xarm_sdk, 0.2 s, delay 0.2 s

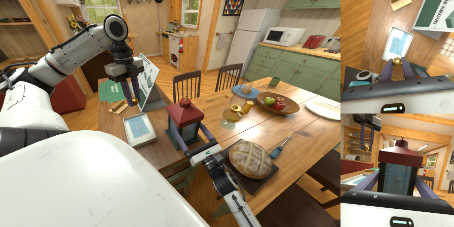R 439 259 110, 33 93 17, 94 -33 0, 112. L 311 461 210, 0 0 -100, 99 16 0, 31. Base. Head 45 41. Camera 130 59 500, 53 53 -66, 70 -71 0
right.set_servo_cartesian([438.7, 259.3, 110.3, -0.1, -80.1, -109.3])
right.set_gripper_position(743)
left.set_servo_cartesian([311.2, 461.4, 210.3, -179.8, -0.1, 99.2])
left.set_gripper_position(203)
base.move(0.0, 0.0, 0.0)
head.move(44.7, 41.4)

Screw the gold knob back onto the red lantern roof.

right.set_servo_cartesian([438.5, 259.4, 110.3, 0.1, -80.1, -109.6])
right.set_gripper_position(697)
left.set_servo_cartesian([340.7, 431.2, 237.5, -179.9, 0.2, 105.9])
left.set_gripper_position(3)
base.move(0.0, 0.1, 0.0)
head.move(44.6, 41.3)
